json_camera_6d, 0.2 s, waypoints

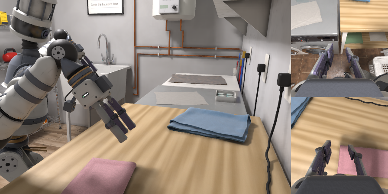R -56 81 562, 60 79 11, -12 23 -97, 50. L -279 -131 1143, 64 77 -3, -33 25 -91, 37. Camera 322, 1 -96 -26
{"right": {"position": [-0.056, 0.081, 0.562], "rotation": [0.789, -0.570, -0.231, -0.119, 0.226, -0.967], "gripper": 0.050}, "left": {"position": [-0.279, -0.131, 1.143], "rotation": [0.692, -0.594, -0.411, -0.330, 0.246, -0.911], "gripper": 0.037}}

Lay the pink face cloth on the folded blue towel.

{"right": {"position": [-0.081, 0.093, 0.545], "rotation": [0.773, -0.520, -0.362, -0.199, 0.344, -0.918], "gripper": 0.050}, "left": {"position": [-0.279, -0.130, 1.143], "rotation": [0.694, -0.592, -0.410, -0.329, 0.245, -0.912], "gripper": 0.037}}
